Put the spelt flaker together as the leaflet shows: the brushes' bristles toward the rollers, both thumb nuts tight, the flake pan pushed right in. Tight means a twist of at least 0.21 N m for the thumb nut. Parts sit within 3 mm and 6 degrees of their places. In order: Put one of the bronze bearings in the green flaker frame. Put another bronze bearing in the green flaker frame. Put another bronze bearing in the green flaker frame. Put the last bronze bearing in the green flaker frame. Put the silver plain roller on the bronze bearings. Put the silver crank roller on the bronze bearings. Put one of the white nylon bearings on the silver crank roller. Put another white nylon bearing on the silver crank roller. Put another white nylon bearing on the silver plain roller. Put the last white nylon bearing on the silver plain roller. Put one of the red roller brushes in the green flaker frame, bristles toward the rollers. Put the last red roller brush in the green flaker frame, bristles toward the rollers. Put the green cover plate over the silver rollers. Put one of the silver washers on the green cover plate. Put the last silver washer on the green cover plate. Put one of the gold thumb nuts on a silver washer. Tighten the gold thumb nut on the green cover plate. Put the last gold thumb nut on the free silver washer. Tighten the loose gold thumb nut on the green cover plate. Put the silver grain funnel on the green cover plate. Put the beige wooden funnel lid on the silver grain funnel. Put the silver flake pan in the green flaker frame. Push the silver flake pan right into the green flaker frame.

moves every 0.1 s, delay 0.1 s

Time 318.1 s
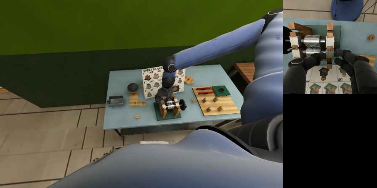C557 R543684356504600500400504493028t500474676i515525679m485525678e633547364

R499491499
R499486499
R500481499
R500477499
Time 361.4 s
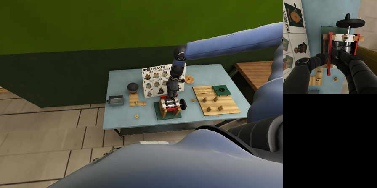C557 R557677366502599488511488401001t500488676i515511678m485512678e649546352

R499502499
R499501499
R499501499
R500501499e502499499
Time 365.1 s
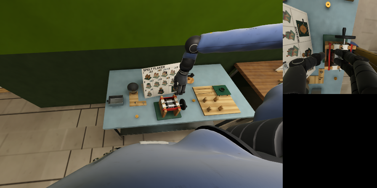C557 R571665369501600491510491401027t500474677i515523678m485523678e660540340

R548498512503501500500t500490500i500511500m500511500e529504460
R548497511503501500500t500497500i500504500m500504500e526501461
R548497512503501499500t500489500i500511500m500511500e523504463
R548497513503501499500t500497500i500503500m500503500e522506464
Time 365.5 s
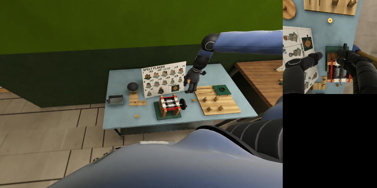C557 R592664375500600495509495401044t500466677i515533678m485532678e672541323

R548499512503501500500t500490500i500510500m500510500e518508465
R548497512t500497500i500503500m500503500
R548500512502501499500t500489500i500511500m500511500
R547501512502501499500t500497500i500503500m500503500
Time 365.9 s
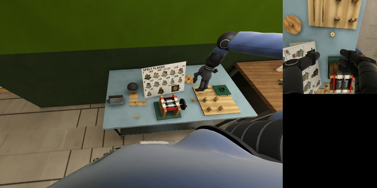C557 R613664381499600498508498400060t500458677i515540678m485540678e680543308

R547504511t500490500i500511500m500511500
R547506511t500497500i500503500m500504500
R547507511501500499500t500489500i500511500m500511500
R548508511t500497500i500503500m500503500
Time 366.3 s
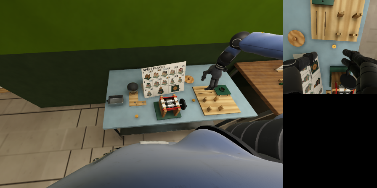C557 R634667386499600498507498400076t500450677i515548678m485549678e684546299

R547507511t500489500i500511500m500510500
R547507511t500497500i500504500m500504500
R547508512t500489500i500511500m500511500
R547508512t500496500i500504500m500504500e499499504
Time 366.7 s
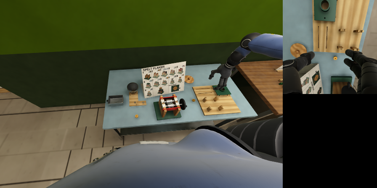C557 R655671392499600499507499400092t500442677i515557678m485557678e685547295

R547508512t500489500i500511500m500511500e498498507
R548508511t500497500i500503500m500503500e497499509
R547508511t500490500i500510500m500511500e496501511
R546506512t500498500i500502500m500502500e494500515
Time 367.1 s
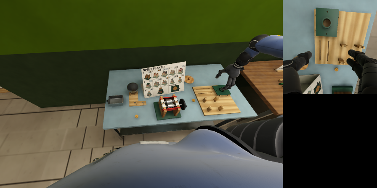C557 R676676397499600499507499400109t500433677i515565679m485565678e684547297

R545506511t500490499i500510499m500510499
R543507510t500498499i500502499m500502499
R537510509t500490500i500510500m500510500
R529513507t500493500i500507500m500507500
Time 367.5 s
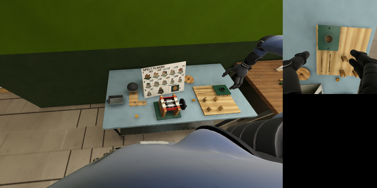C557 R696679402499600499507499400123t500426677i515572678m485572678e682547302

R516520503
R505526500
R500528498
R499525498
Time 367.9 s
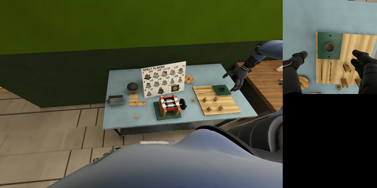C557 R702690403500600499507499400137t500419677i515579678m485579678e679549309

R499521498
R499518499
R498516499
R498513498
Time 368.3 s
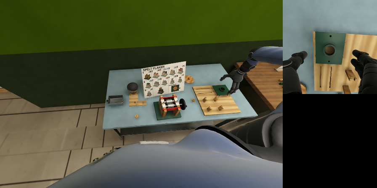C557 R702700403500600499507499400137t500419677i515579678m485579678e677553313

R499508498
R500505498
hold
R499499499
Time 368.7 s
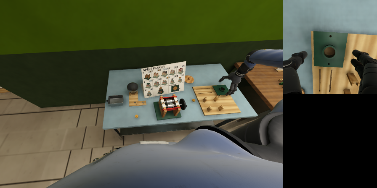C557 R703704403500600499507499400137t500419677i515579678m485579678e676555315

hold
hold
R499500499
R499502499t500501500m500499500
R499505498
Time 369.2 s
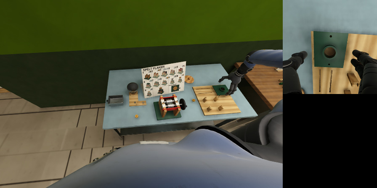C557 R703705403500600499507499400137t500419677i515579678m485579678e676555315

R500507498t500502500
R500508499t500501500i500499500
R499509499i500501500
R500508498t500503501i500498501m500497501
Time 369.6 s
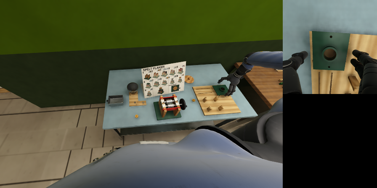C557 R703709404500600499507499400135t500421677i515578678m485578678e674557317

R500507498t500501500i500498500m500499500
R499505499t500503501m500498501
R499504499t500506501i500495501m500495501
R500503499t500499500i500501500m500501500
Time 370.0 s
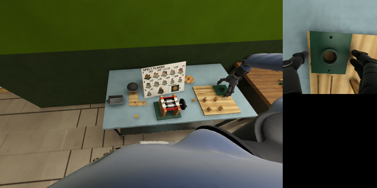C557 R703713403500600499507499400131t500423677i515576679m485576679e673559319

R500501499t500502500i500498500m500498500
R499499499t500496499i500502499m500502499
hold
R499498498m500502499
hold
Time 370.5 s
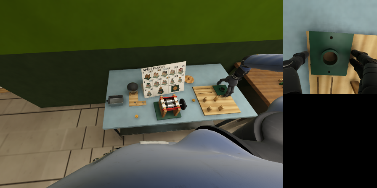C557 R703714403500600499507499400131t500422677i515576678m485576678e673560320

hold
hold
hold
R499497499
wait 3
Rt500506500i500495500m500495500
hold
Ri500495500m500495500
Rt500502500i500495500m500494500
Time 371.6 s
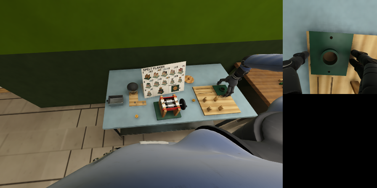C557 R703714403500600499507499400125t500426677i515573678m485573678e673560319

Rt500501500i500495500m500494500
Rt500502500i500495500m500494500
Rt500503500i500495500m500500501
Rt500501500i500498500m500497500
Rt500507501i500494501m500492501
Rt500513502i500489502m500487501
Rt500516501i500487501m500487501
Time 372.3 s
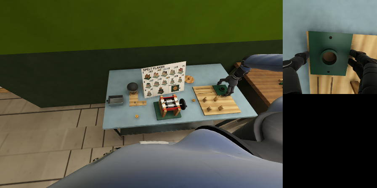C557 R703714403500600499507499400116t500429677i515567678m485567678e673560319

Rt500517501i500486501m500486501
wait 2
R500496498
R500495499
R499494499
R498492499
